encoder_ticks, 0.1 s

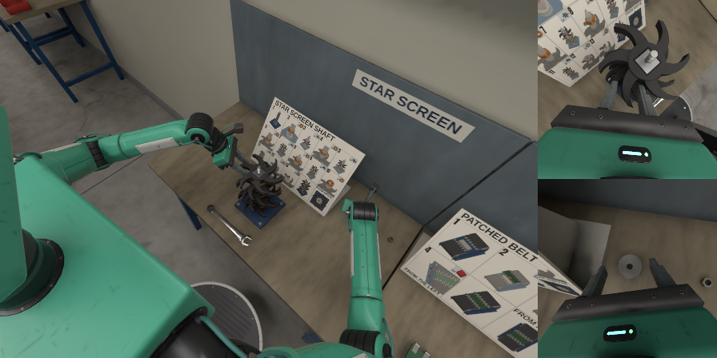R joints 31 31 -39 78 -148 54 16, 724 -276 63, 57 11 -82, 21 -98 1, 78. L joints 34 39 -46 117 -124 74 -4, 540 107 230, 28 -48 -83, -86 -51 0, 36. Torso joints 778. Base. Camera 147 -255 956, 46 30 -83, 57 -82 2
2398,2396,1606,2932,361,2658,2228,78,2437,2491,1527,3381,632,2894,2006,36,778,0,0,2048

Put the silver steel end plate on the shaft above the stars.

2402,2388,1603,2910,362,2646,2220,78,2439,2499,1532,3391,640,2899,2008,36,778,0,0,2048
